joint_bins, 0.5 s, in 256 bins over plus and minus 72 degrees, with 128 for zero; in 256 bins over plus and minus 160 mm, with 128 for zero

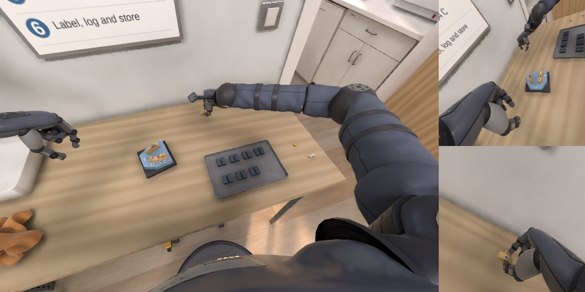R joints 75 35 -93 90 35 -52 80, 662 -105 47, 16 18 -97, 99 -3 16, 10, tips 15 28 125, 16 63 126, 6 44 67, -10 41 60, -22 40 54. L joints 126 79 -120 120 100 -57 3, 452 285 197, -8 -1 -100, -79 61 5, 11, tips 15 -29 124, 15 -66 125, 7 -43 74, -10 -40 66, -21 -39 59. Torso joints 730. Base. Camera 120 -17 552, 56 -15 -81, -26 -97 0

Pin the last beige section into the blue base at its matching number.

112 132 121 171 53 78 166 0 128 128 128 128 128 128 128 128 128 128 128 128 128 128 128 111 79 127 98 151 135 160 29 128 128 128 128 128 128 128 128 128 128 128 128 128 128 128 127 128 128 128
